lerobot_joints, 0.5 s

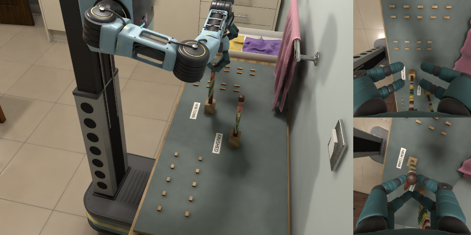R joints 78 8 -85 99 78 -95 67, 369 60 245, 0 0 -100, 92 39 0, 15, tips 18 -16 130, 19 15 131, -19 6 127, -19 -6 127. L joints 68 75 -74 133 -98 90 61, 353 253 248, 0 0 -100, 100 6 0, 26, tips 19 21 109, 19 -21 109, -19 -21 109, -19 21 109. Torso joints 795. Base. Camera 527 -1064 976, -20 73 -66, 96 27 2
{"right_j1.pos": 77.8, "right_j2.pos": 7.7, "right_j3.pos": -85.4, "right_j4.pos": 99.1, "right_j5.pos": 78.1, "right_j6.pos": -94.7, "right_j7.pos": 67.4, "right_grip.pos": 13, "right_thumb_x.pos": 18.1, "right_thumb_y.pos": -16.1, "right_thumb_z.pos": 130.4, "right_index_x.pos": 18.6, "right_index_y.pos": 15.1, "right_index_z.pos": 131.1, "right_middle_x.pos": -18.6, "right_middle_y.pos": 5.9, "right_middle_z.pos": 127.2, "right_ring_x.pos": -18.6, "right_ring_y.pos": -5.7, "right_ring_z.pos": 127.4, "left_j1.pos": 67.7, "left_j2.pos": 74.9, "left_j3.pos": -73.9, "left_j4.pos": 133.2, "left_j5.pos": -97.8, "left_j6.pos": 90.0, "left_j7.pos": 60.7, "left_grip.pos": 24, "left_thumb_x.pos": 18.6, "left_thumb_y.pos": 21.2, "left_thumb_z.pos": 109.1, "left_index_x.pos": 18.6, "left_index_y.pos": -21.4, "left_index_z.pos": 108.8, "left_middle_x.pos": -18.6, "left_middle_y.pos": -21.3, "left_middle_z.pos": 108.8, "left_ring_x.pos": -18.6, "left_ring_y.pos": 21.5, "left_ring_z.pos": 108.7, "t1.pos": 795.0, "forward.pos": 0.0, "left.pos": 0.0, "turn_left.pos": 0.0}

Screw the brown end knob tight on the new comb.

{"right_j1.pos": 74.2, "right_j2.pos": 7.5, "right_j3.pos": -83.2, "right_j4.pos": 101.5, "right_j5.pos": 75.2, "right_j6.pos": -97.7, "right_j7.pos": 118.6, "right_grip.pos": 0, "right_thumb_x.pos": 18.3, "right_thumb_y.pos": -3.6, "right_thumb_z.pos": 125.7, "right_index_x.pos": 18.6, "right_index_y.pos": -4.5, "right_index_z.pos": 123.0, "right_middle_x.pos": -18.6, "right_middle_y.pos": -2.6, "right_middle_z.pos": 123.0, "right_ring_x.pos": -18.6, "right_ring_y.pos": 3.0, "right_ring_z.pos": 123.3, "left_j1.pos": 67.6, "left_j2.pos": 74.8, "left_j3.pos": -74.1, "left_j4.pos": 133.2, "left_j5.pos": -98.1, "left_j6.pos": 89.8, "left_j7.pos": 60.7, "left_grip.pos": 24, "left_thumb_x.pos": 18.6, "left_thumb_y.pos": 21.3, "left_thumb_z.pos": 109.1, "left_index_x.pos": 18.6, "left_index_y.pos": -21.3, "left_index_z.pos": 108.5, "left_middle_x.pos": -18.6, "left_middle_y.pos": -21.4, "left_middle_z.pos": 108.5, "left_ring_x.pos": -18.6, "left_ring_y.pos": 21.0, "left_ring_z.pos": 108.5, "t1.pos": 796.4, "forward.pos": -0.2, "left.pos": -0.1, "turn_left.pos": 0.0}
